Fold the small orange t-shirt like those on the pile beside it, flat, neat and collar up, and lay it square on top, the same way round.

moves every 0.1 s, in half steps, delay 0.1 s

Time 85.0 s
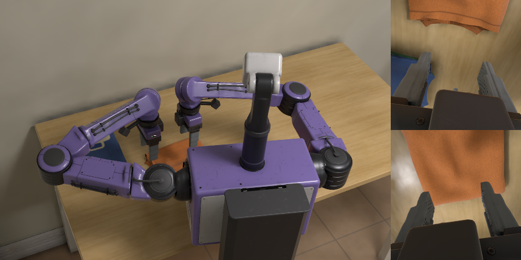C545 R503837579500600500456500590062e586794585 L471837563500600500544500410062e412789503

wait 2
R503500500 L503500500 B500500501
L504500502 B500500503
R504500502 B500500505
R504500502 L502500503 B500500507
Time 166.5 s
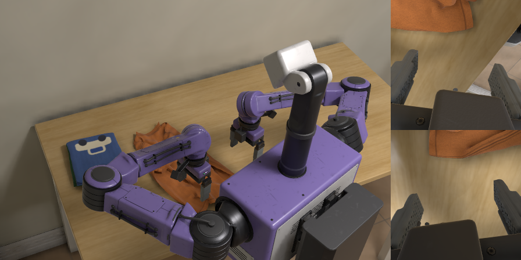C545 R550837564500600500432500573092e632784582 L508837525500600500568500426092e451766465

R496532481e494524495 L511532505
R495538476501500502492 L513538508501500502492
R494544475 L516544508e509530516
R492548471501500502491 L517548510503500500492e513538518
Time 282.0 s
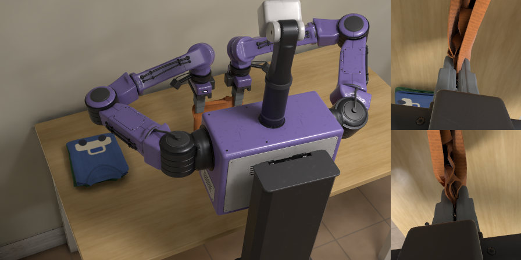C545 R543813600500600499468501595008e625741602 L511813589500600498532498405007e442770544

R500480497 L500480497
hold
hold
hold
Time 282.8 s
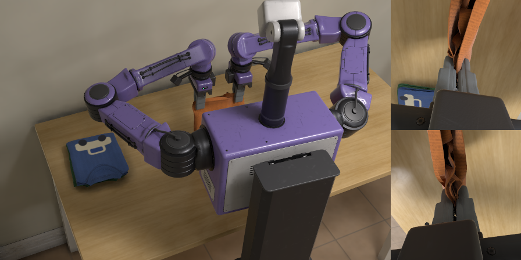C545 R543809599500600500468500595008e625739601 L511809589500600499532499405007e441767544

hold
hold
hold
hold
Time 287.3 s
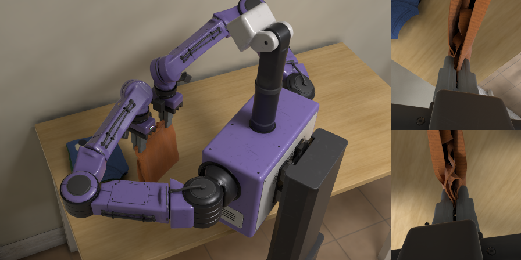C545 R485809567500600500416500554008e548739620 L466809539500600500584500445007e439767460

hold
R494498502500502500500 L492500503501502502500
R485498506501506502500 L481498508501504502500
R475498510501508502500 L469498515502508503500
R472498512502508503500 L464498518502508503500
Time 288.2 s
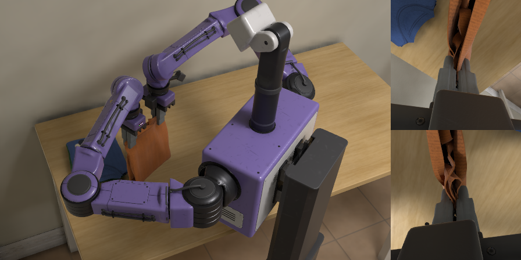C545 R478808570498600502420498560008e546738618 L458808543498600501580503440007e440768462

R463498517503510505500 L451496525503510505500e501512512
R461496518503510505500 L450496526503512505500e502516513
R459498519505512507500e481500491 L449498529505512507500
R458498520505512507500e480502489 L449498529506512505500
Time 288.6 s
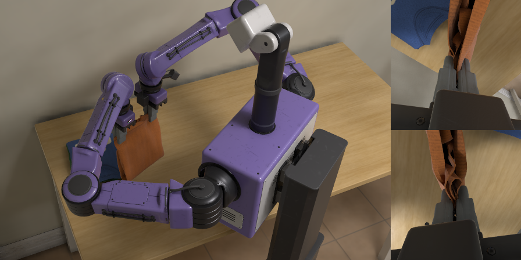C545 R471808573496600504424494565008e543738616 L449808547496600503575505434007e440770464

R458500520506512505500e482506488 L448500530506512505500
R457496523506512505500 L446496531506512505500
R457498523506514505500 L447498533507512507500
R459498525506514508500 L448500534507514507500
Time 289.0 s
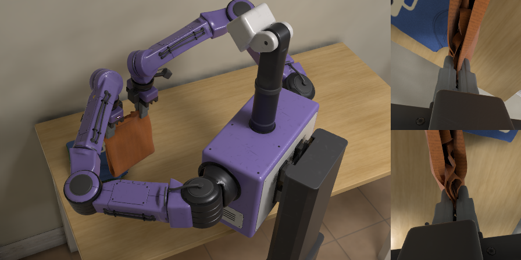C545 R464808576493600507430490570008e539739614 L440807553494600507570510429007e440773467

R459498522506514508500 L447500535507514507500
R457498523507514507500 L447500535507514507500
R457500523509514506500 L446500538509514509500e507518524
R459500525510516507500 L446500538509516509500e509522530
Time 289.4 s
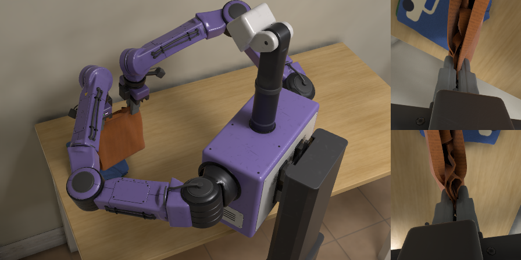C545 R456807580491599511436485576008e536738612 L431808559491599511564515424007e441775471

R457500523509516509500 L446500538509516509500
R459500525509516509500e478508483 L447500540510516507500
R459500525510516507500e477508482 L450500540511516509500
R461500525510516507500e476508480 L452500539511516509500
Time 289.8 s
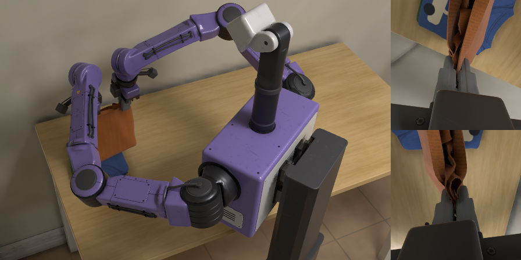C545 R449808585488598518444479580008e532739608 L421808566489598517555521419007e443778477

R463500524510514507500e478504479 L453500538513514508500
R466502524510514507500e481504479 L455500537512512506500
R469500525510512507500e482504481 L461500538512512506500
R473500524512510506500e483504483 L467500536510510507500
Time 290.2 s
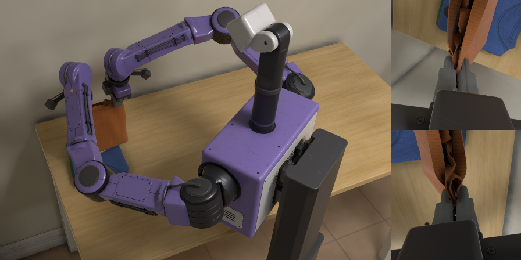C545 R443808589486596524453472583008e528740605 L413808572487596524548528417007e444779481

R476500525511508505500 L471500535510510507500
R477500523509508506500 L474500533512508506500
R479502522509508506500 L476502532512508506500
R481502521509506506500 L476502529511506505500
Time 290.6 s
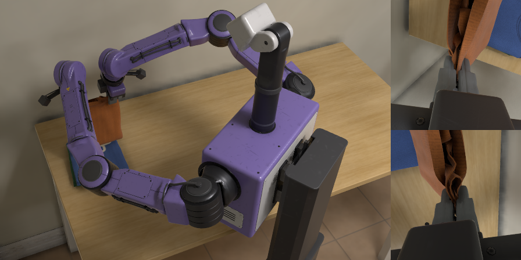C545 R438808593485594531458466584008e525741602 L408808578485594531542534416007e446779486

R482504520509506506500 L480502527509506506500
R482504520508506504500 L481502526509506506500
R484504519508506504500 L484502526509506506500
R486504518508504504500 L483502524508504504500
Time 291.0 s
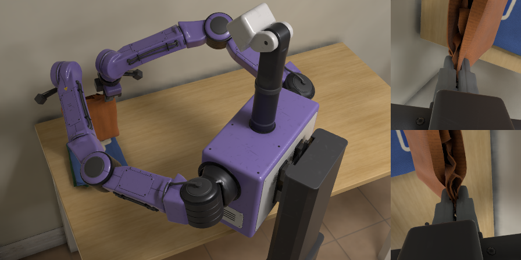C545 R435809597484592536462461584008e524742600 L405809583484592536538539416007e447778489

R487504516508504504500 L483504522508504504500e509504516
R489504515507504503500 L487504519508504504500
R490502514507504503500 L488504518
R490502514507504503500 L489502515507502503500
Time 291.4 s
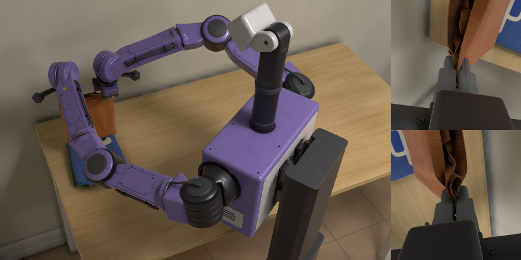C545 R433810600483590540465457583008e522743598 L402810587483590540535544417007e449778491

R492502513507502503500 L492502516507502503500
R492504513507502503500 L492502513507502503500
R494504512 L494504512
R494504509505502504500e498508501 L494504509504500502500
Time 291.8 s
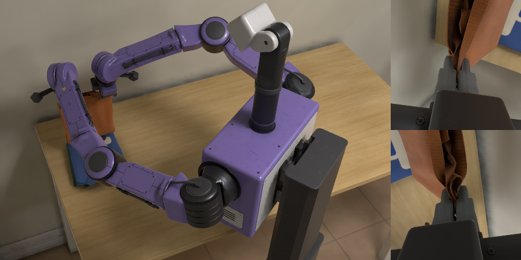C545 R431810602482588543466453582008e521744597 L400810589483588543534547418007e450778493

L496502508504500502500
hold
hold
hold
hold
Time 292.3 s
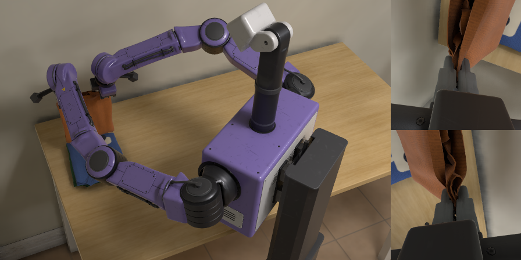C545 R430811603482587545467451581008e521745597 L399811590482588545533548419007e450778494

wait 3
R499502506503500500500 L501502504503500500500
R500504510506500501500 L500504510505500504500
R498506514507500503500 L498506514507500503500
R498506514508500504500 L498508514508500504500
R498508514508500504500 L498508514510500503500
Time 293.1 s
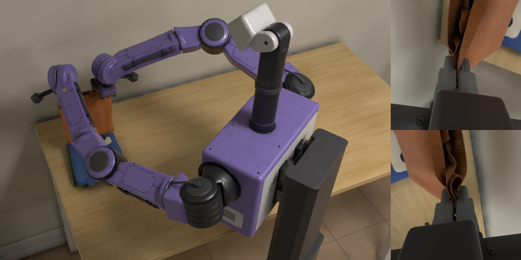C545 R430812604481586547467450580008e520745597 L399811592481586547533550420007e450779494

R498510514510500503500 L498510514510500503500
R498510514510500503500 L498510514510500503500
R498510511511500505500 L496510512511500505500
R499510508511500505500 L498510511509500506500
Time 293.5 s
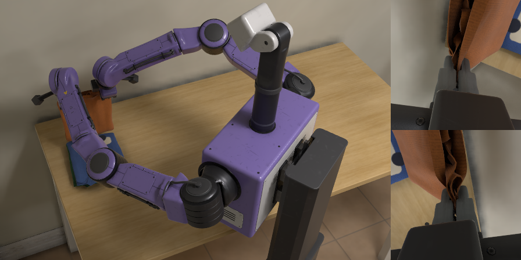C545 R430813607480584551468445577008e520745597 L399813594480584551532555423007e450780494

R500512507511500505500 L499510506509500506500
R500512503511500505500 L501512502510500503500
R500514500508500504500 L500514500510500503500
R500514500508500504500 L502514499511502505500e497530478
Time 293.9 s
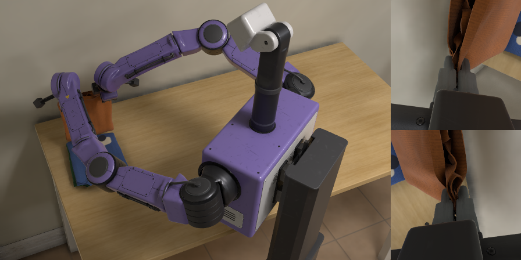C545 R430815608477580556470440574008e520745596 L399815596477580555531560426007e450783492

R502514499510500503500 L500516497511502505500
R502516496511500505500 L502516496511500505500
R503516493511500505500 L502516496510500503500
R504516492511500505500 L503518493510500503500
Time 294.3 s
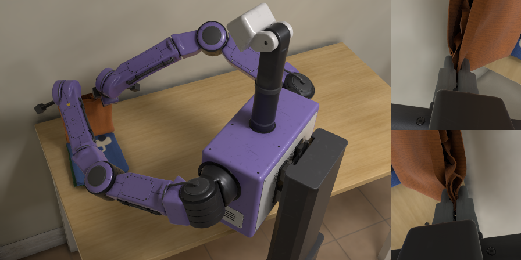C545 R430818608476576560471435571008e519746595 L399818595476576560529565429007e449787488

R505516489511500505500e497506495 L505518489511500505500
R507516483511500505500 L507516483512500506500
R511516475511500505500 L511516475513500505500
R513516466513500505500 L513516466513500505500
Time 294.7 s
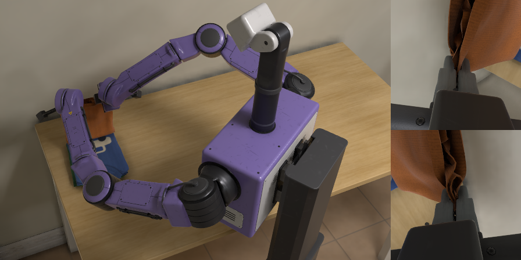C545 R430821606473572564473430567008e518747594 L399821594474572564527569433007e448792482

R517516461513500505500 L515516460513500505500
R517516458513500505500 L517518458513500505500e500536434
R518520460513500505500 L517520458513500505500e505536438
R517524461513500505500 L517524461513500505500e509536440
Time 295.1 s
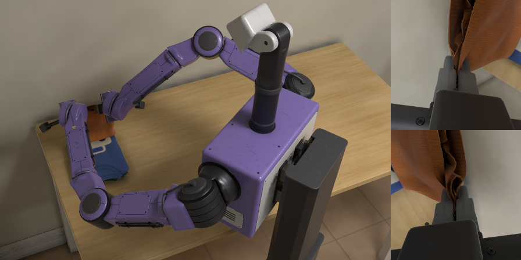C545 R433824600471566569475425561008e516746590 L402824587471566570525575439007e447797471

R516526464513502505500 L516526464513500505500
R515528462513502505500 L516528464513500505500
R515528462513500505500 L516528464513500505500
R515530462513500505500e484522467 L515530462513500505500
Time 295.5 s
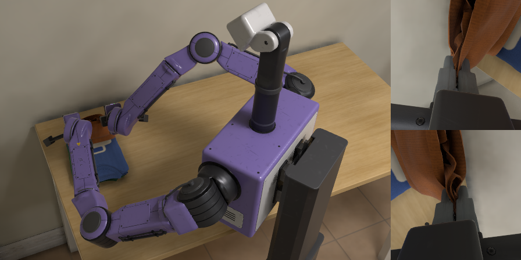C545 R436828593470559574478420555008e513747583 L405828581469559574523581445007e449803461

R516530464513500505500e487530478 L515532465512502504500
R516534467511500505500e487540489 L515534465511502505500
R516534467511500505500e487544489 L514534468511500505500
R514534468510500503500e489550495 L514534468511500505500
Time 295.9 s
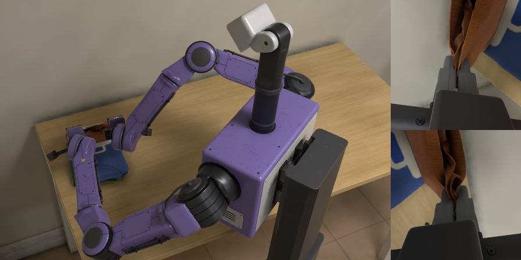C545 R438834587468553579480415549008e511751579 L407834574468553579520585451007e451807452

R514534468510500503500e492550496 L512534469510500503500
R511532470510500503500e493554497 L511532470507500503500
R510530473508500504500e496554501 L511530475507500503500
R510530476507500503500e497554502 L510530476507500503500
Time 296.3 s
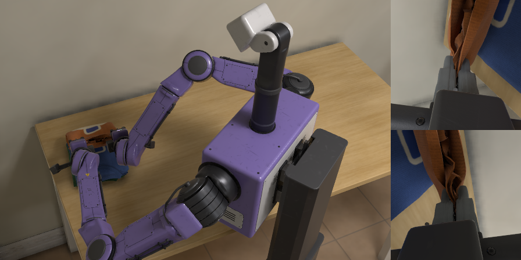C545 R440840582467548581482412544008e509760578 L409840569467548581518588456007e454810445

R509530479507500503500e500552500 L511530477507500503500
R509528479507500503500e500548497 L509528479507500503500
R509526479e500540493 L509526481
R507522483504500502500e501536494 L507522483504500502500
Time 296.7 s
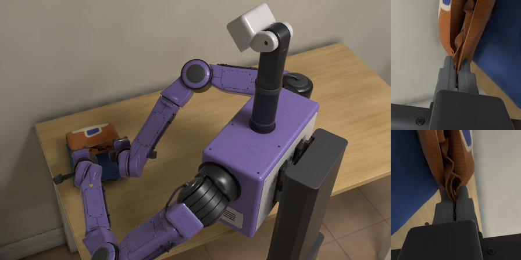C545 R442845578467545583483410541008e509769578 L411845565466545583517589459007e457812440

R507520485504498502500e501530494 L507520485504500502500
R506520488504498502500e502530496 L505520487
R505516489e502526496 L505516489
R505516489503500500500e501522492 L505514489503500500500
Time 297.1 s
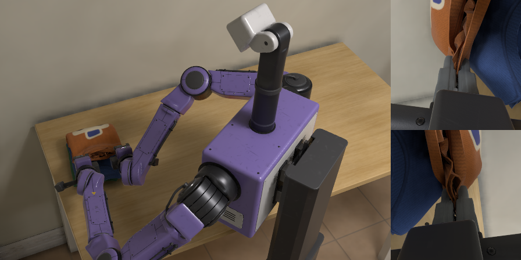C545 R443849575466542584484409539008e509775577 L412849562466542584516591461007e459814438

R505514489e500516490 L505514489
R503512490e502520496 L503514490
R504510492501500502500e504522502 L501510492501500502500
R504510495e504524502 L503510493
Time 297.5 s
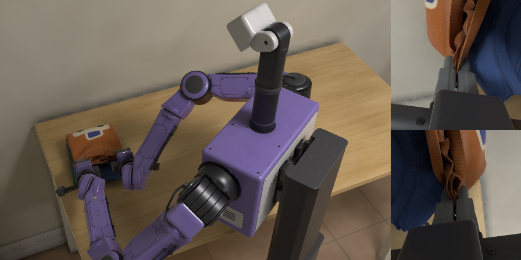C545 R444851573466541584484409538008e509779576 L413851560466542584516591462007e461814436

R504508495e504520502 L504508495
R502508496 L504508495
R502506496 L502506496
hold
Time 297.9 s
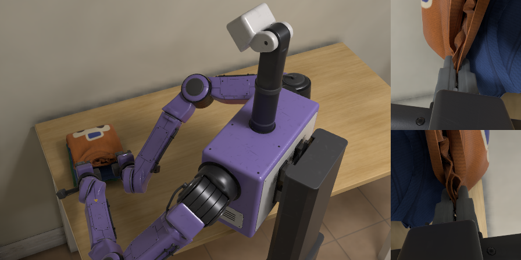C545 R444853572465541584485409538008e510782577 L413853559466541584515591462007e461815436

hold
hold
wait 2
R502500496 L500500497
R503500493 L503500493
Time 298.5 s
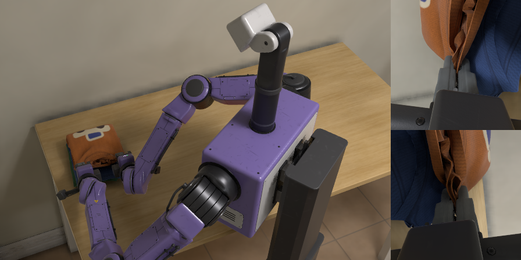C545 R445853572465541584485409538008e510783576 L414853559466541584515591462007e462815435

R503502490 L503502490
R503502490 L505502489
R505502489 L505504489
R504502488 L503504490
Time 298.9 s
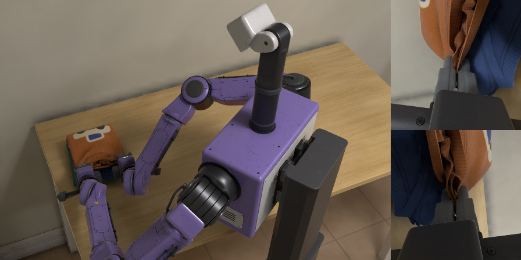C545 R445854570465541584485409538008e510783576 L414854557466541584515591462007e462815434

R504504488e502512496 L502504489
R502504489e504518499 L502502489
R503504490e506520501 L503502490
R504504492e504518499 L503502490
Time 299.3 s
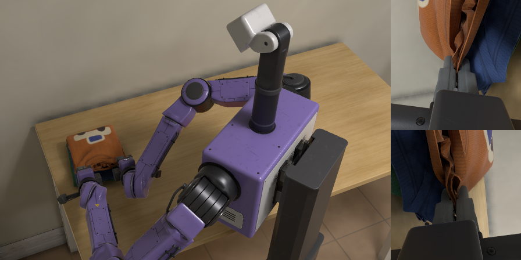C545 R445854568465541584485409538008e510784575 L415854556466541584515591462007e462815432

R503502493e503514498
R502502496500500500514 L501502494500500500507
R500498497500500500506 L499498498
R502500499 L498496501500500500509
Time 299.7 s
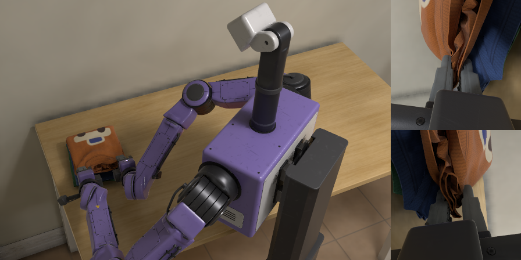C545 R446854567465541585485409538017e511787575 L415854554466541584515591462014e463814431

R496494505500500500507 L498492504
R496492505500500500514 L498494504500500500507
R498490504 L498492504
R498494504 L498492504
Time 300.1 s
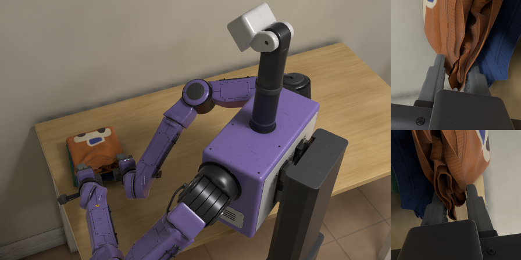C545 R446853567465541585485409538028e510786575 L415853555466541585515591462028e463814431

R498494504 L498494504
hold
R502498496 L503498498
R504498492 L504498492
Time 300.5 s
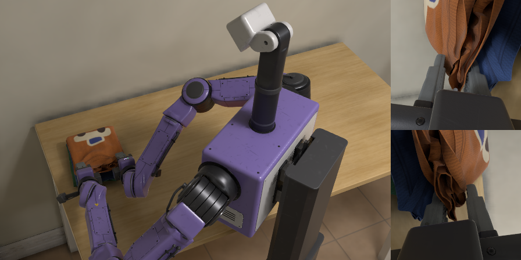C545 R445852568465541584485409538028e510785576 L414852555466541585515591462028e462814432

R505498487 L505500487
R507498485 L507500485
R507498483 L509500481
R509498479 L509498479
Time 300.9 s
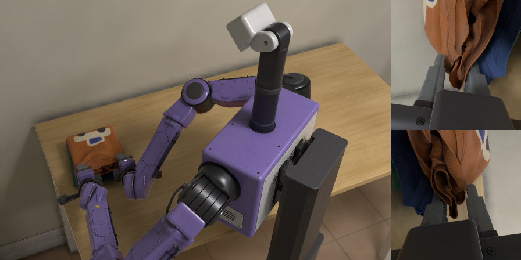C545 R446852566465541584485409538028e510785575 L415852553466541585515591462028e463813430

R510498476 L510496476
R512498472 L511496475
R512498472e498510484 L512496472
R512496469 L514496471
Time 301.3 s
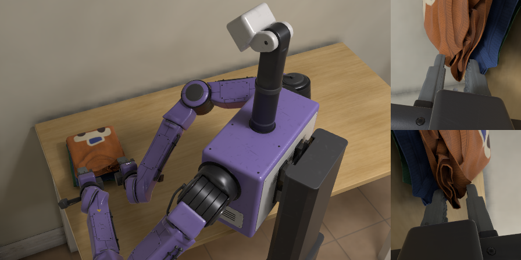C545 R448852562465541584485409538028e510785573 L417852549466541585515591462028e464812426

R512494469 L511494470
R514494471 L512494469
R512494472 L512494472
R511494475 L511494475
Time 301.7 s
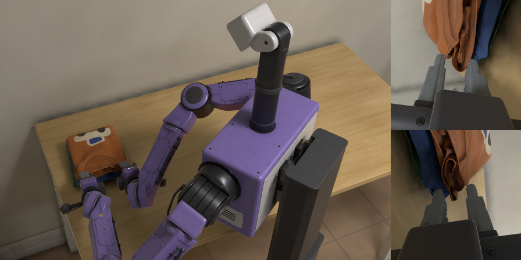C545 R450851556465541584485409538028e510786570 L419851544466541585515591462028e466810421

R510494476 L511494477
R509494481 L508494480
R507492485 L507492485
R504488492499500498500e500498503 L503490490499500498500
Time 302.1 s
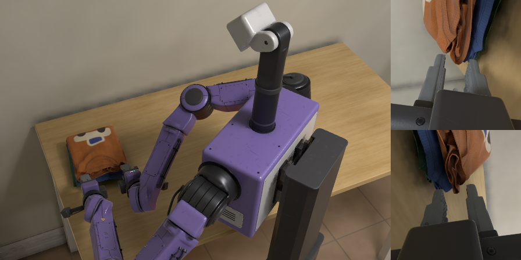C545 R452850552465541584485409538028e509785568 L421850540466541585515591462028e467808417

R504486495496500498500 L501488494496500498500
R503484498493500497505 L499484496493500497505
R503482498490500497500 L500480497490500497500
R506478501489500495505 L498478497489500495508
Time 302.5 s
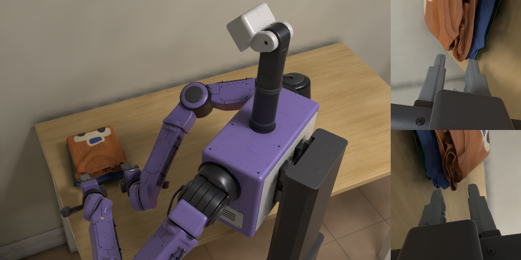C545 R453847551466543583484410540033e509784569 L421848538466543584516590460028e467805415

R507476500488500494500 L496476498487500495500
R508474501487500495504 L493474497487500495513e471462501
R508472504483502493500 L493472497483500493500e468456503
R509470506480502492508 L492468496480500492508e466452507
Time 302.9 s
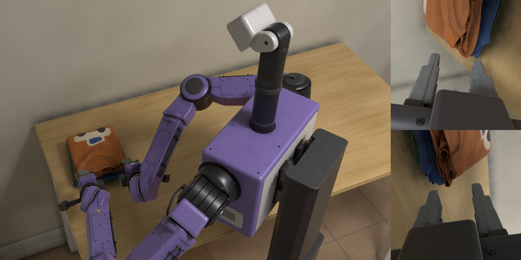C545 R454843551467551580481414547041e509780573 L420843538467550580519586453041e463800415

R510466510476502490500 L484466499476500490500e466458517
R513462518472500488510 L480462502472500488510e465470527
R512460528468500486500 L471460508466500487500
R514458534464500484510e534488589 L466460514462500485509
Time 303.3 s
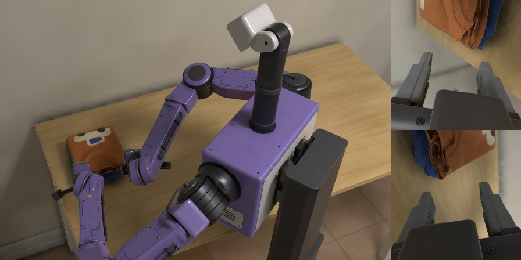C545 R456837553471564571476423559059e510776582 L417837538471563572524577441059e457793417

R513460540462500485500e539498585 L465460520461500483500
R515464541462500485507 L463462521461500483508
R512470541465500485500 L466468522462502485500
R511474539465500485506 L468472520465500485506
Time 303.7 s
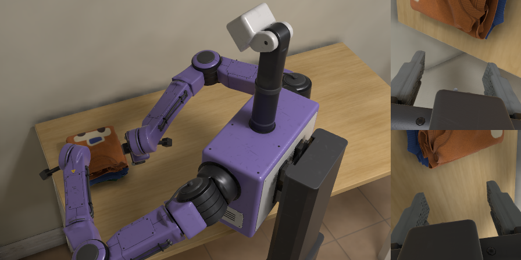C545 R458831560477581554469441575076e516774597 L411831541477580555531559426076e450791429

R508478536468502486500 L469478519466500487500
R507482537469502488505e538512547 L471480521469500488505
R505484535473500490500e535516539 L473484521472500488500
R504486534476500490504 L475484520476500490504
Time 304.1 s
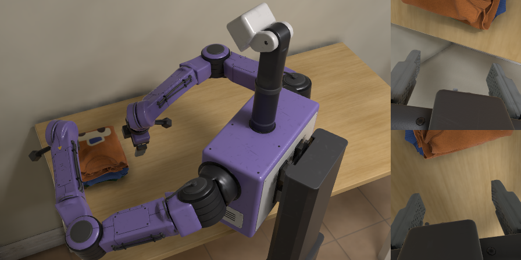C545 R459827566485591538466459585087e523775607 L406827544485591538535541416087e444788444

R503488532479500491500 L477488519477500492500
R502490530480500492500 L478490518478500493500
R501494526483500493500 L480494517481500494500
R502496523485500493500 L484494516484500494500
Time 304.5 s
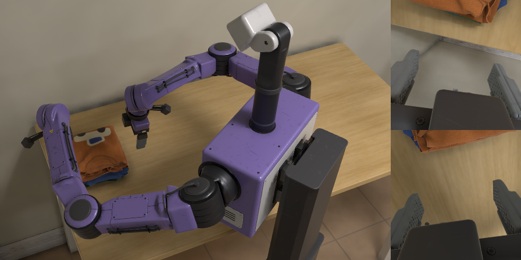C545 R460825572489596525464473589091e529777612 L402825548490596525536527411091e441784457

R500498514489500495500 L491496511e501494539
hold
hold
L499500498
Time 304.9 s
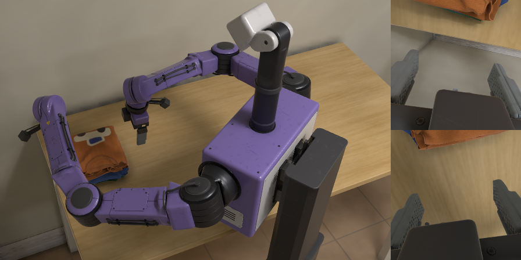C545 R460825574492598519463479591091e531778614 L400824550492598519537521409091e441782464

hold
R498502501500500500485 L501502502500500500485
R491514501 L510514507
R480526499502500499472e490522485 L518526514500500500475
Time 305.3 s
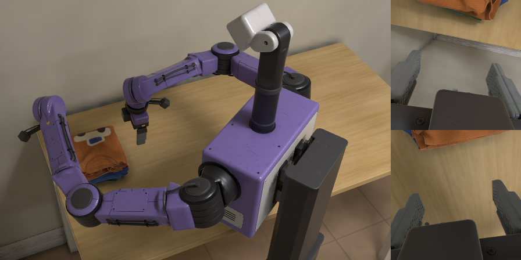C545 R460825574492598519463479591076e531778614 L400825550492598520537521409076e441782464

R473536497 L523536518
R470538496503500500484 L525538521503500500484
R472540498 L527540520
R472538498502500503485 L527540520503500500485
